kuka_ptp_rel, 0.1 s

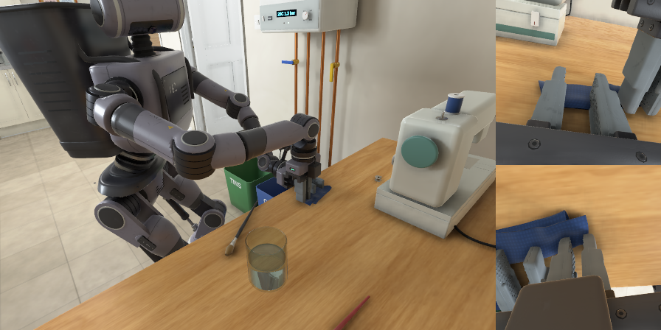R joints 73 31 -77 73 -105 89 -101, 538 -218 766, 1 1 -100, -64 -77 -1, 12. L joints 63 -8 -113 48 -64 -35 -30, 579 -168 769, 71 -71 -1, -71 -71 -1, 28. Torso joints 277. Camera 485 -908 1227, -13 88 -46, 99 10 -7

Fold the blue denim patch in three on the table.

R: PTP_REL {A1 0.19, A2 0.01, A3 0.06, A4 0.06, A5 0.10, A6 0.21, A7 0.03}
R: GRIP(12.3)
L: PTP_REL {A1 0.11, A2 0.00, A3 0.12, A4 0.17, A5 0.25, A6 0.07, A7 -0.31}
L: GRIP(27.7)
